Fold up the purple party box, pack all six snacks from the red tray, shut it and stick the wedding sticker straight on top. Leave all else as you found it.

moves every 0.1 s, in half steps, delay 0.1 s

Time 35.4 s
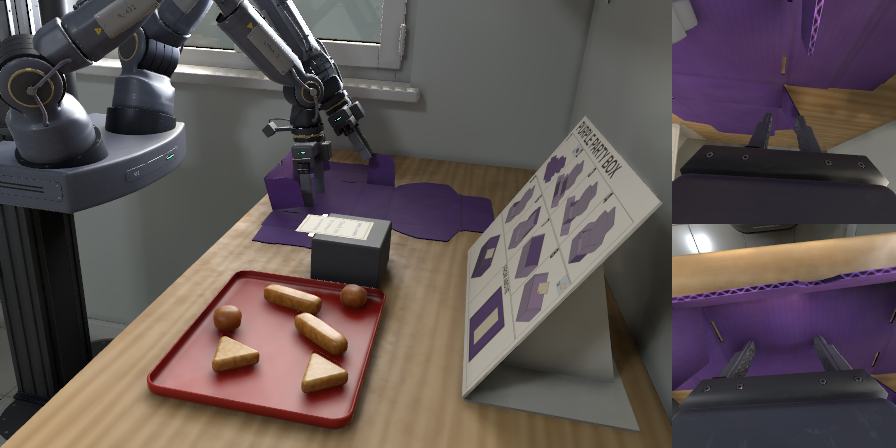C523 R494610549514599497521500598085e435497529 L524594582557581490518500598034e446482591

L501476504505500517500
L509478503505500521500
L510480500504502526500
L514484498505502530508
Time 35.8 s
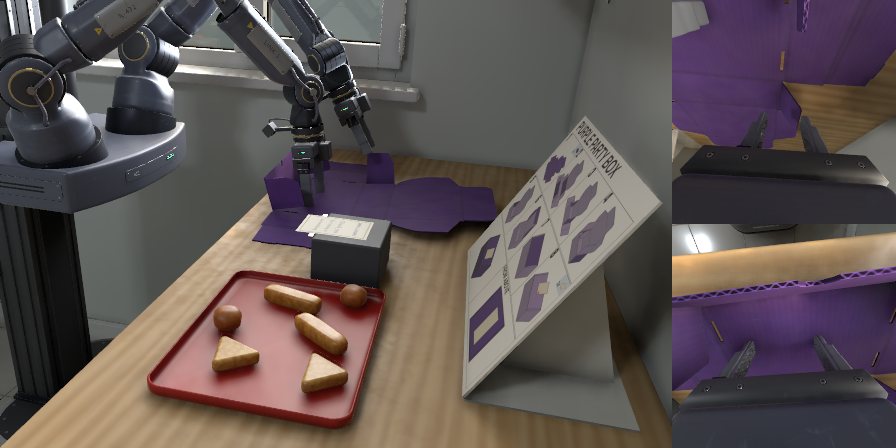C523 R494610549514599497521500598085e435496529 L525590582545589492518500598049e449483614

L524494496506502538500
L534500495507500545506
L534504497507500545500
L526502498508500537500
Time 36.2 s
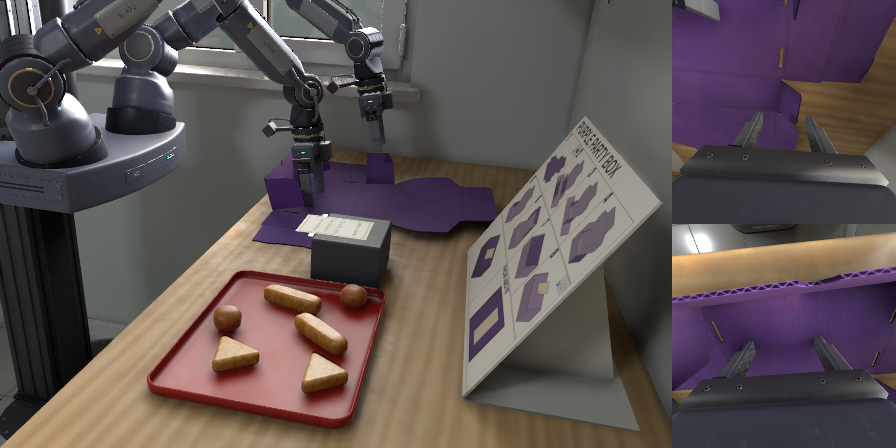C523 R494610549514599497521500598085e435496529 L531589582518598496519501598061e458494619

L518500499506500527500
L510498498505500515500
L504498499
L500498500500500500504
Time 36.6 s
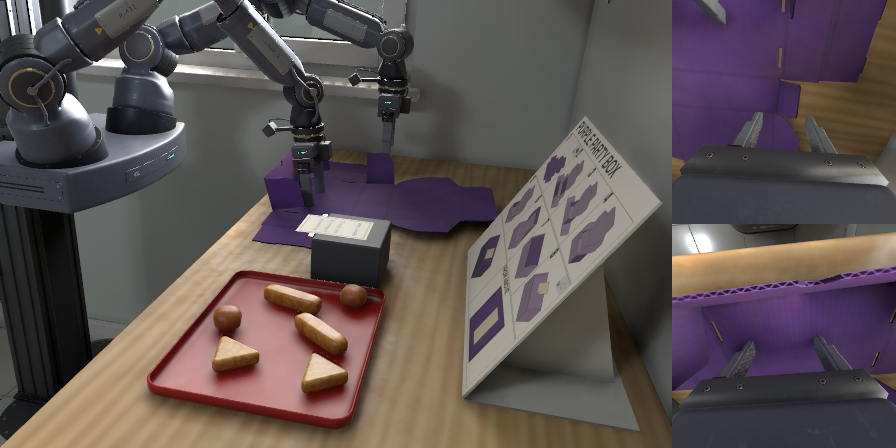C523 R494610549514599497521500598085e435496529 L534589582500600500519500598061e466506612

hold
hold
hold
L500500498500500500497
